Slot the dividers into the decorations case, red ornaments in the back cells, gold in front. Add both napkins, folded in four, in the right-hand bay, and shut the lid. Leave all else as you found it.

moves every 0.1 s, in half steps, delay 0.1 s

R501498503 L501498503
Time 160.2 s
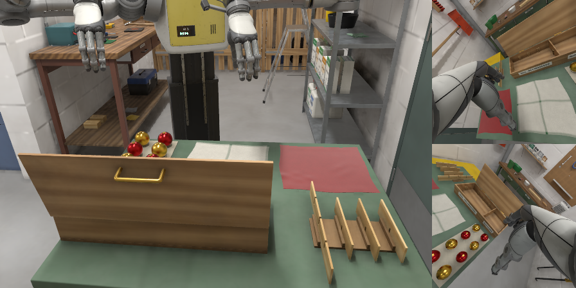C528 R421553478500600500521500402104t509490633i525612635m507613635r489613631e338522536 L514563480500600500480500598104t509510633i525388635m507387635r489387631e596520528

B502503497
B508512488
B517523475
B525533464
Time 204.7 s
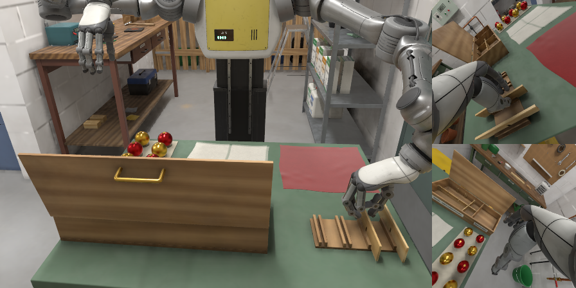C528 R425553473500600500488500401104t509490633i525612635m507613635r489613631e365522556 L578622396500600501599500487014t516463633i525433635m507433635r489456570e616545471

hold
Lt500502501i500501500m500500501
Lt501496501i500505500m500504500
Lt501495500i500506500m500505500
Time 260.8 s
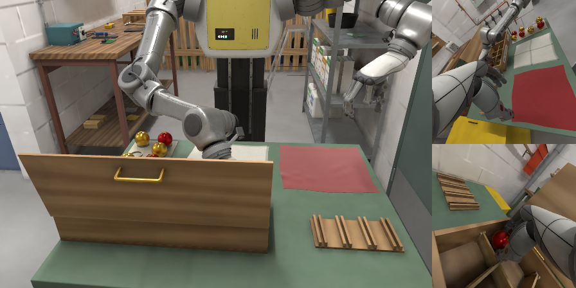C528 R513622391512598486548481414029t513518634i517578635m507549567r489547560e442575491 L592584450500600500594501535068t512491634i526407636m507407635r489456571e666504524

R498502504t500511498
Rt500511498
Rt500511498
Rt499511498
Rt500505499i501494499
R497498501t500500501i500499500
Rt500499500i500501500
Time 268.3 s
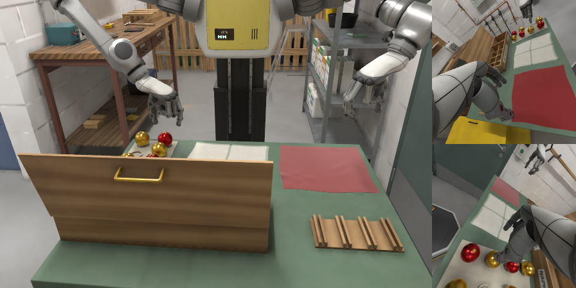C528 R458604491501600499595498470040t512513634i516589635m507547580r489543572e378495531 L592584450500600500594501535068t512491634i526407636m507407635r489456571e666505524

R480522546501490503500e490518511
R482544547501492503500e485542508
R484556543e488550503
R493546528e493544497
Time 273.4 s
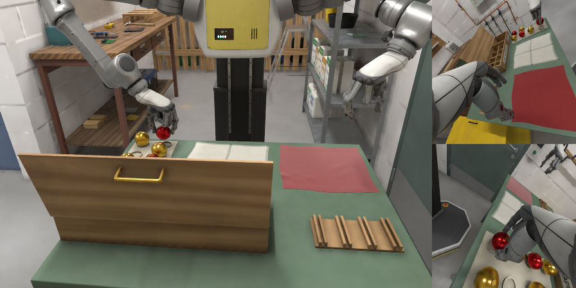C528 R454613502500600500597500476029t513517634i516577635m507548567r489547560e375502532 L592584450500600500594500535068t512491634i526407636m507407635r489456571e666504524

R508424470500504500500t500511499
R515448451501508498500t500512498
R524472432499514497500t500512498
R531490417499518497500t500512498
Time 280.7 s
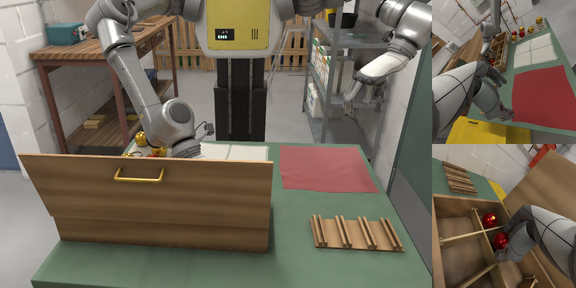C528 R496621394507599491554488417032t513517634i516584635m507547580r489543571e433526478 L592584450500600500594501535068t512491634i526407636m507407635r489456571e666504524

hold
R498476504i500499500
R498452504t500501500i500498500
R495428506t500506499i500494499m500500499r500500499
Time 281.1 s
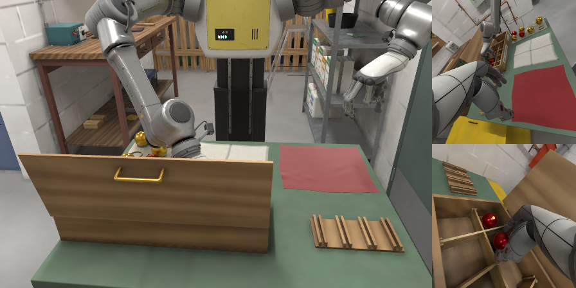C528 R496618394507599491554488417032t513517634i516584635m507547580r489543571e432522478 L592584450500600500594501535068t512491634i526407636m507407635r489456571e666504524

R491420518t500501500i500499500m500500501r500500501
R478432536502500501500i500501500m500500501r500500501
R464458556504498502500i500504500m500500501r500500501
R451482570504496502500i500502500
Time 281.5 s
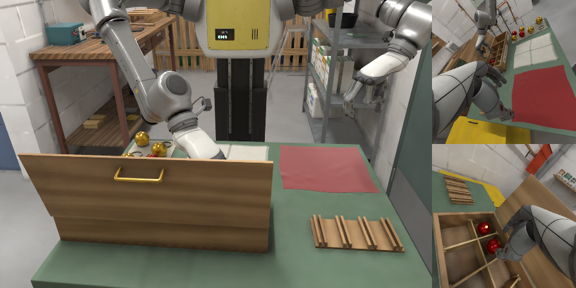C528 R493604399507599491554489417029t513519634i516582635m507547581r489543572e426507482 L592584450499600500594501535068t512491634i526407636m507407635r489456571e666504524

R444496575504496502500t500498500i500502500
R442502579505496503500e445478531
R443502581505496503500i500501500e445476536
R446502580505496503500t500498500i500501500e447482537
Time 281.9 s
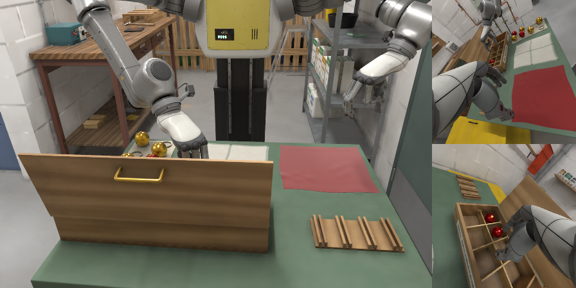C528 R482603414505600493557491418032t513517634i516584635m507547581r489543572e412503489 L592583450500600500594501535068t512491634i526407636m507407635r489456571e666504524

R444504580505496503500i500502500
R444502580505496503500t500498500
R441504580505496503500
R441504580505496503500t500498500i500502500
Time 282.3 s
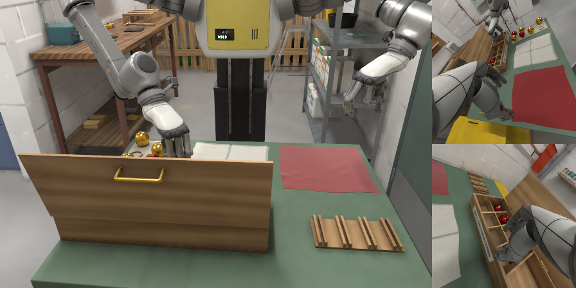C528 R471603430504600495559494419035t513516634i516586635m507547581r489543572e399500499 L592584450499600500594501535068t512491634i526407636m507407635r489456571e666504524

R443504581505496504500
R443502581t500498500i500502500
R444502580504496502500
R444504580505496503500t500498500i500502500
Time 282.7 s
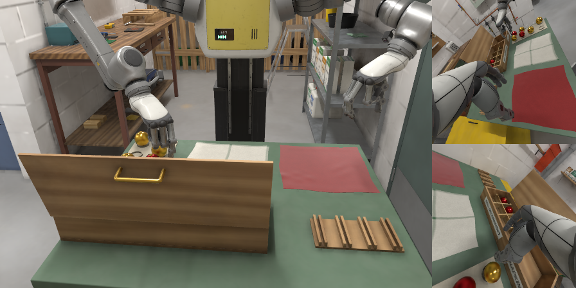C528 R461604445502600497560496420037t513514634i516588635m507547581r489543572e391498508 L592584450499600500594501535068t512491634i526407636m507407635r489456571e666504524

R447508577505496503500
R459526567
R474546554504498502500e476532522
R487552536e491540500
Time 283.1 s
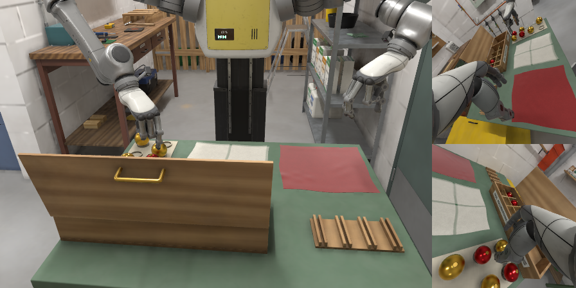C528 R450607462501600499562499422040t512512634i516589635m507547581r489543572e381501522 L592583450500600500594501535068t512491634i526407636m507407635r489456571e666505524

R497544521
R502524510
hold
hold
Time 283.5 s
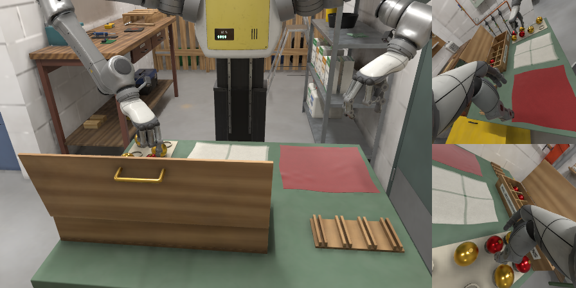C528 R449615465500600500562500422040t512512634i516589635m507547581r489543572e380506521 L592584450500600500594500535068t512491634i526407636m507407635r489456571e666505524

hold
R497508501
R497520501
R499532502
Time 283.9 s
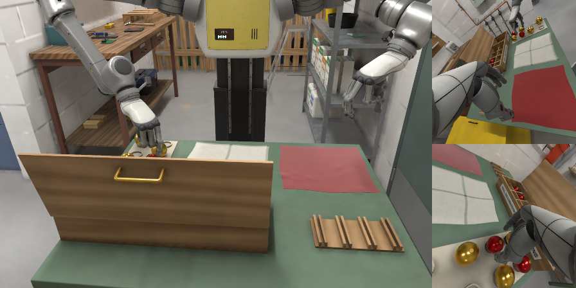C528 R449616465500600500562500422040t512512634i516589635m507547581r489543572e380508521 L592584450500600500594501535068t512491634i526407636m507407635r489456571e666505524

R501536503
R499532502
R499522502
R499510502
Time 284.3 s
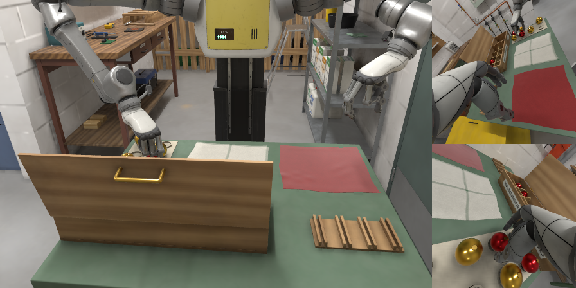C528 R449623465500600501563500422040t512512634i516589635m507547581r489543572e379514520 L592584450500600500594500535068t512491634i526407636m507407635r489456571e666504524

hold
hold
Ri500498500
Rt500503500i500494500
hold
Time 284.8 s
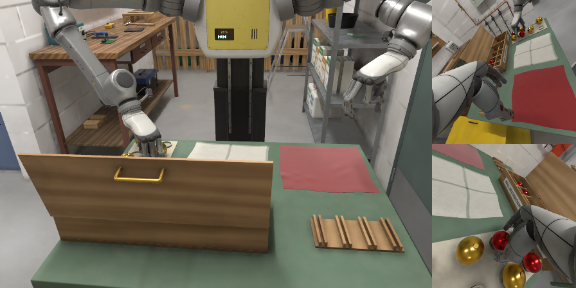C528 R449624465500600500562500422039t512512634i516589635m507547581r489543572e379515520 L592584450500600500594500535068t512491634i526407636m507407635r489456571e666504524

Ri500495500
Rt500502500i500495500
hold
Rt500502500i500495500
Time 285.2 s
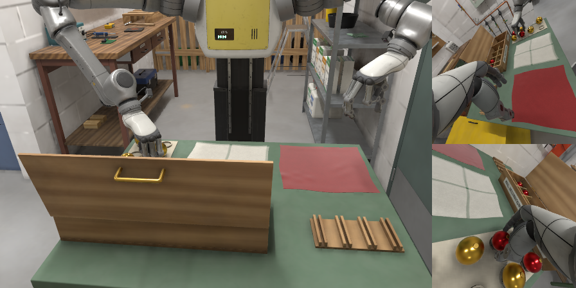C528 R449624465500600500562500422033t513515634i516582635m507547581r489543572e379515520 L592584450500600500594500535068t512491634i526407636m507407635r489456571e666504524

Rt500503500i500496500
Rt501503500i500496500
Rt500501500i500499500
Rt500505499i501495499m500500498r500500498
Rt500509499i501491499m500500496r500500497
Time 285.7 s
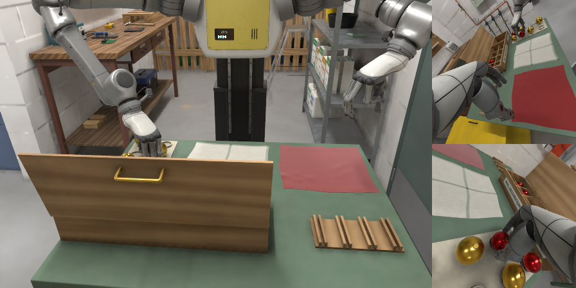C528 R449624465500600500562500422030t513517634i516579635m507547581r489543572e379515520 L592584450500600500594500535068t512491634i526407636m507407635r489456571e666504524

Rt500511498i501489498r500500497
Rt500511499m500500496r500500497
Rt501513499i501488498m500500497r500500497
Rt500512499m500500497r500500497
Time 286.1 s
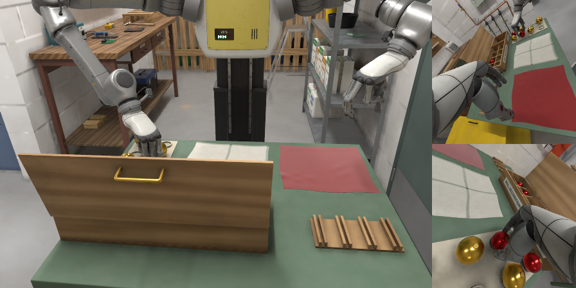C528 R449624465500600500562500422028t513518634i516578635m507547576r489543568e379515520 L592584450500600500594500535068t512491634i526407636m507407635r489456571e666504524

Rt500512499m500500497r500500497
Rt500512498m500500497r500501497
Rt500512498m500500497r500501497
R502500501t500512498m500500497r500501497
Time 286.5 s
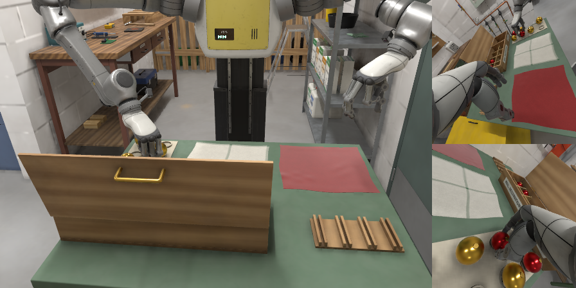C528 R449624465500600500562500422028t513518634i516577636m507547572r489544564e379515520 L592584450500600500594500535068t512491634i526407636m507407635r489456571e666504524

Rt500512498m500500497r500501497
Rt500512498m500501498
Rt500513498m500501498r500501499
Rt500513498m500502499r500502499
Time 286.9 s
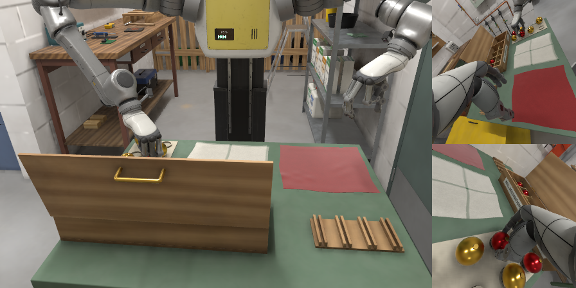C528 R449624465500600500562500422029t513518634i516577636m507547569r489545561e379515520 L592584450500600500594500535068t512491634i526407636m507407635r489456571e666505524

Rt500512498m500501499
R499488502t500512498
R499468502t500512498
R498442499t500512498
R500418496t500512499
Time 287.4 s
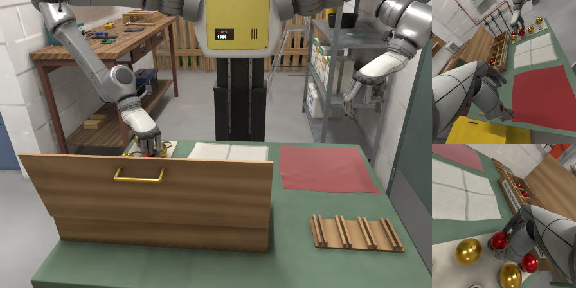C528 R449618465500600500562500422029t513518634i516577636m507549568r489547560e379509521 L592584450500600500594500535068t512491634i526407636m507407635r489456571e666505524

R503414484t500512499
R509424471498500499500t500512499
R518446453t500513498
R528470433497502501500t500512498
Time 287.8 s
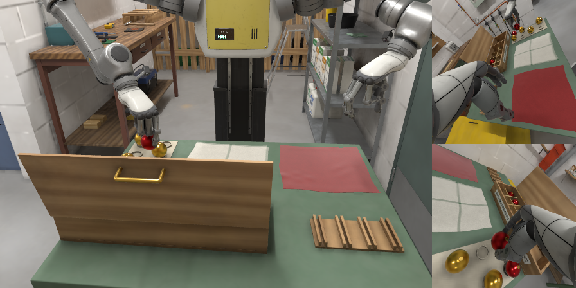C528 R450604460501600499562499422029t513518634i516577636m507549568r489547560e381498522 L592584450500600500594501535068t512491634i526407636m507407635r489456571e666504524

R534486421496504500500t500512498e545494439
R536494415494504499500t500512498e546508438
R538496416494504499500t500512498
R538496416494504499500t500512498
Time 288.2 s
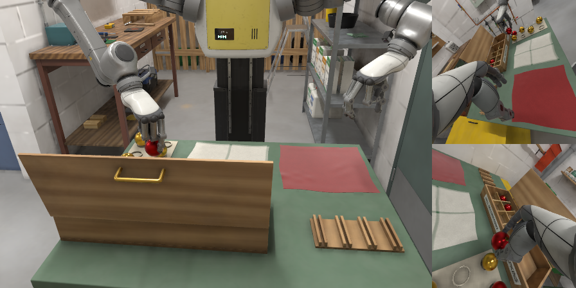C528 R457601443501600497561497421029t513518634i516577636m507549568r489547560e390495511 L592584450500600500594500535068t512491634i526407636m507407635r489456571e666504524

R538494416492504498500t500512498
R537496414492504498500t500512498
R537496414492504498500t500512498
R539496414492504498500t500512498
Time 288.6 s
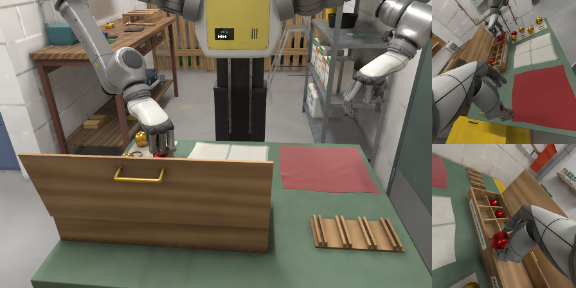C528 R467601422502600493558493419029t513518634i516577636m507549568r489547560e403499497 L592584450500600500594500535068t512491634i526407636m507407635r489456571e666504524

R538496416492504498500t500512498
R535498417492504498500t500512498
R533512423494504499500t500512498
R529534436t500512499
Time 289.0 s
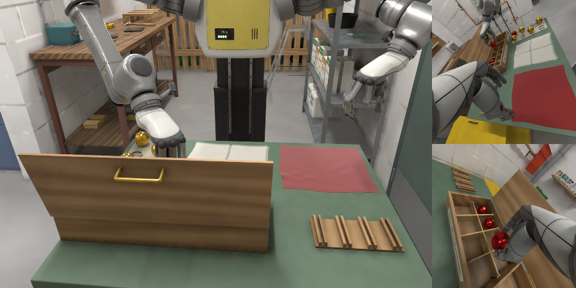C528 R475601404502599489556490418029t513518634i516577636m507549568r489547560e414504488 L592584450500600500594500535068t512491634i526407636m507407635r489456571e666504524

R523546453496502500500t500512499i501488497
R512546470t500512499
R505532485t500512498
Rt500513498
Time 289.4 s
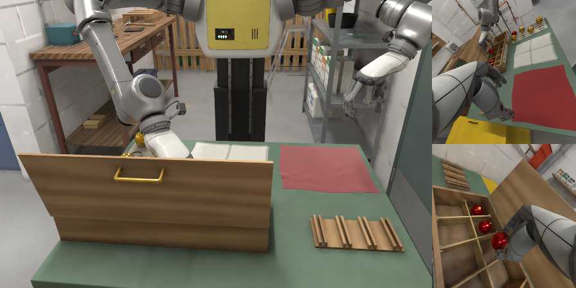C528 R478610396502599488556489418029t513517634i516577635m507549568r489547560e421514483 L592584450500600500594500535068t512491634i526407636m507407635r489456571e666504524

Rt500513498
R498498504t500513498
Rt500513498
R499502502t500513498
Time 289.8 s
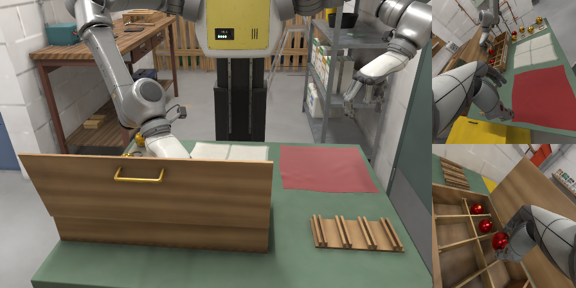C528 R478610396502599487555488418029t513518634i516577635m507549568r489547560e420515483 L592584450500600500594501535068t512491634i526407636m507407635r489456571e666504524

R497508501t500512498i502488498
R496514503t500512498
R496520503t500512499
R496524503501500498500t500512498
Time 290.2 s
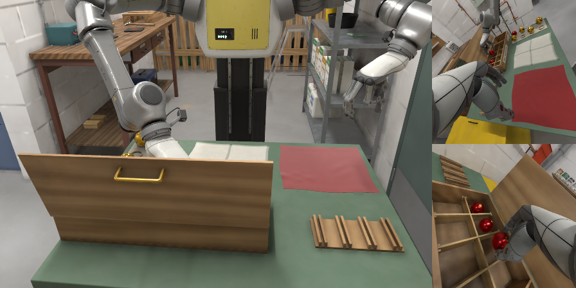C528 R478612396502599487555488418029t513518634i516577635m507549568r489547560e420516483 L592584450500600500594501535068t512491634i526407636m507407635r489456571e666504524

R496524503t499512498
R496524503t500513498
R499524502498502499500t500513498
R498520504t500512498
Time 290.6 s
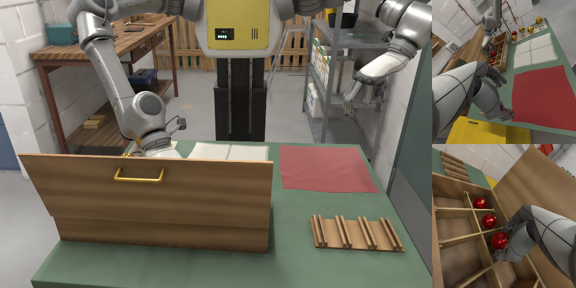C528 R478618396503599488555488417029t513518634i517577635m507549568r489547560e420522483 L592584450500600500594501535068t512491634i526407636m507407635r489456571e666504524

R496516503t499512498
R497508501500500500500t499512498
Rt500512499
Rt500512499
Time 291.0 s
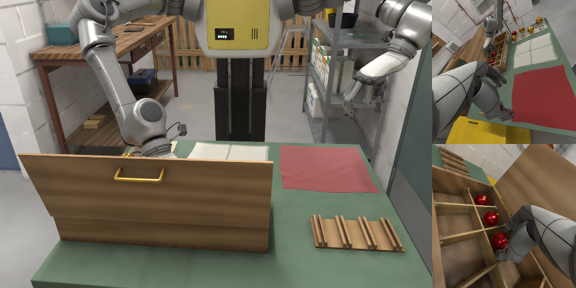C528 R478621396503599488555488417029t513518634i517577635m507549568r489547560e420526483 L592584450500600500594501535068t512491634i526407636m507407635r489456571e666504524

Rt500512498
Rt500513498
Rt500513498
Rt500513498
R498496504t500512498
Rt500512498
Rt500512498
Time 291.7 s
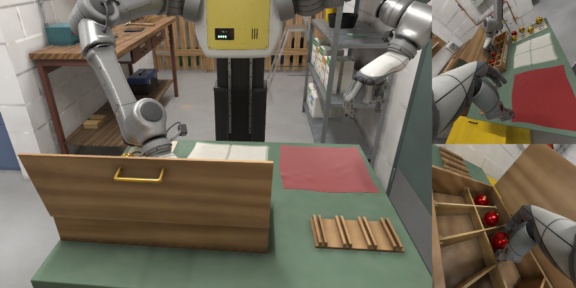C528 R478621396503599487555488417029t513518634i517577635m507549568r489547560e420526483 L592584450500600500594501535068t512491634i526407636m507407635r489456571e666504524

Rt500512498
Rt500512498
Rt500509499i501491498
Rt500503500i500497500
Rt500499500i500501500
hold
Rt500499500i500501500
Rt500499500i500501500
Rt499497500i500503500
Rt500498500m500500501
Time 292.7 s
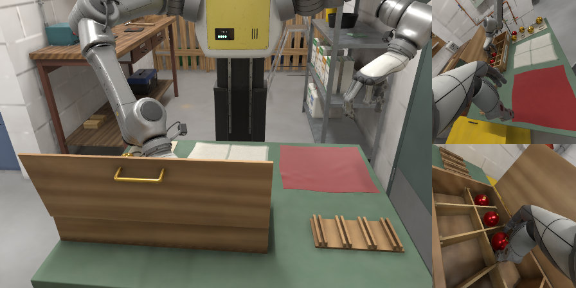C528 R478621396503599487555488417032t513516634i516579636m507549568r489547560e420526483 L592584450500600500594501535068t512491634i526407636m507407635r489456571e666504524

Rt500499500i500504500m500499506r500498505
Rt500501500i500503500
Rt500502500m500499506r500499505
Rt500503500m500499505r500499505
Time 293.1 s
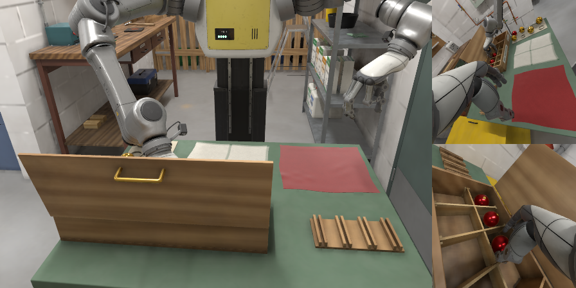C528 R478621396503599487555488417035t513514634i516583636m507548573r489545564e420526483 L592584450500600500594501535068t512491634i526407636m507407635r489456571e666504524

Rm500499505r500499505
Rm500500504r500498505
Rt500501500m500500503r500499503
hold
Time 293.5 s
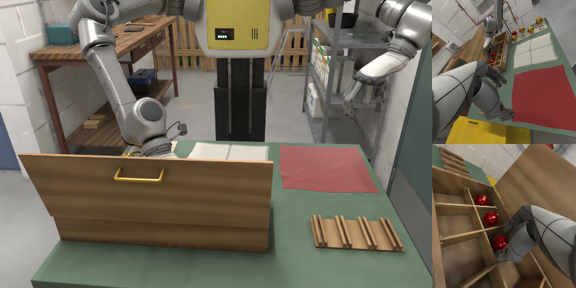C528 R478621396503599487555488417032t513517634i516584636m507547579r489544570e420526483 L592584450500600500594501535068t512491634i526407636m507407635r489456571e666504524

R498488504t500502500i500498500
R498468504t500503500i500495500
R496442505t500501500i500499500
R495420511t500501500i500498500
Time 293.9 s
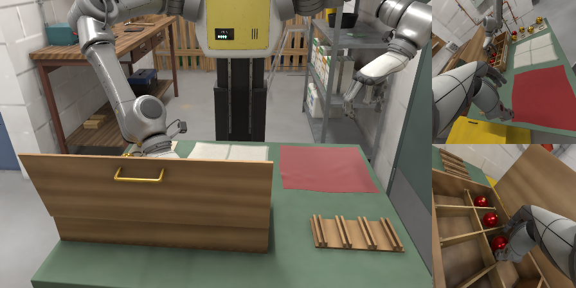C528 R478617396503599487555488417029t513519634i516581636m507547580r489543571e419520483 L592584450500600500594500535068t512491634i526407636m507407635r489456571e666504524

R482422524
R465444541503498499500i500500499
R448472553504498500500t500499500i500503500
R437490561506498501500
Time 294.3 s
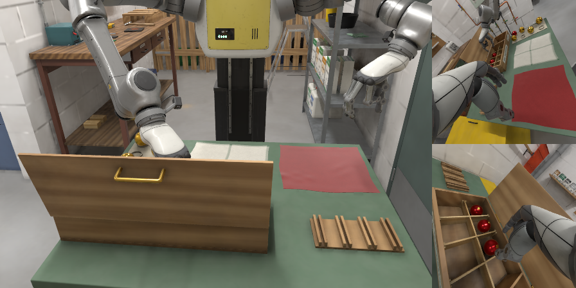C528 R473603402503599488555488417028t513519634i516581635m507547580r489543571e412507489 L592584450499600500594501535068t512491634i526407636m507407635r489456571e666504524

R431500565506498501500t500498500i500504500
R428502565506498501500t500498500i500502500
R428504567506498501500t500497500i500502500
R429504568506498501500
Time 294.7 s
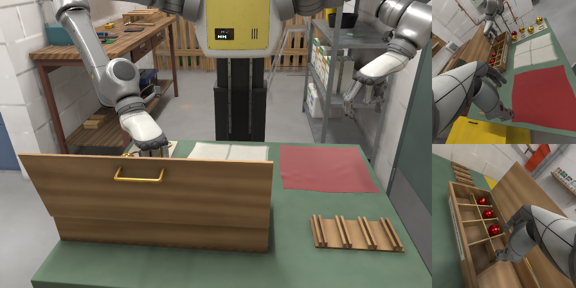C528 R460603415502600491556491418032t513517634i516585635m507547580r489543571e399504499 L592584450499600500594501535068t512491634i526407636m507407635r489456571e666504524

R429504568508498502500t500498500i500502500
R428504565508498502500
R428504565506498501500t500498500i500503500
R430504566506498501500i500502500
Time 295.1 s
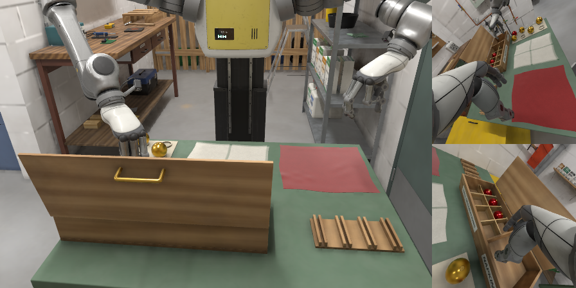C528 R445604428501600495557495418035t513515634i516587635m507547580r489543571e388501510 L592584450499600500594501535068t512491634i526407636m507407635r489456571e666504524

R430504566506498501500t500498500i500502500
R431504565506498501500t500498500
R442516561506498501500i500501500
R460536552
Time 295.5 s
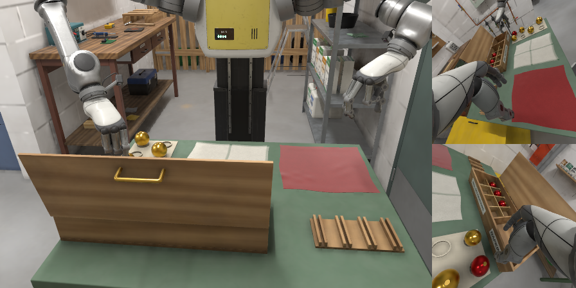C528 R431605442501600498558498419039t512513634i516589635m507547580r489543571e380500522 L592584450500600500594501535068t512491634i526407636m507407635r489456571e666504524

R476550540
R491548524502500501500
R500532513
hold
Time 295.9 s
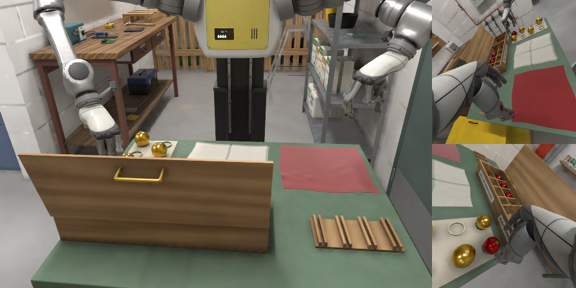C528 R427614449500600500559500419039t512512634i516589635m507547580r489543571e377507525 L592583450500600500594500535068t512491634i526407636m507407635r489456571e666504524

R501500503
hold
hold
R501508503
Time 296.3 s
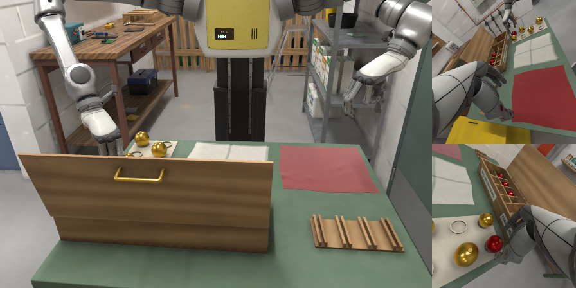C528 R427615449500600500559500419039t512512634i516589635m507547580r489543571e377508525 L592584450500600500594500535068t512491634i526407636m507407635r489456571e666504524

R501520503
R502530501
R502534501
R501530503
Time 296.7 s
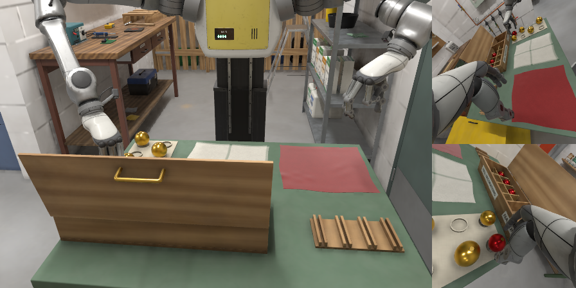C528 R427619449500600500559500419039t512512634i516589635m507547580r489543571e377511525 L592584450500600500594500535068t512491634i526407636m507407635r489456571e666504524

R499522502
R501510503
hold
hold
